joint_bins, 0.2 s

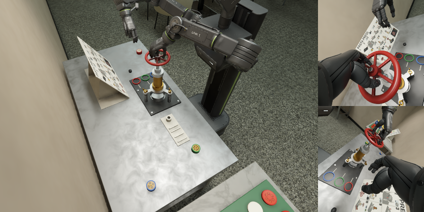R joints 128 55 -110 86 140 -81 -54, 493 -238 322, 0 0 -100, 11 99 0, 45, tips 13 10 104, 20 68 106, 5 68 105, -8 34 55, -17 33 50. L joints 134 27 -103 108 101 -61 51, 457 -15 330, 0 0 -100, -84 54 0, 30, tips 12 -10 104, 12 -69 105, 5 -37 62, -9 -34 55, -18 -33 50. Torso joints 592. Base. Camera 816 653 916, -29 -53 -80, -88 48 0

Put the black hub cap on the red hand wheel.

125 134 126 133 123 134 130 145 128 128 128 128 128 128 128 128 128 128 128 128 128 128 128 130 128 132 123 134 123 123 99 128 128 128 128 128 128 128 128 128 128 128 128 128 128 128 128 128 128 128
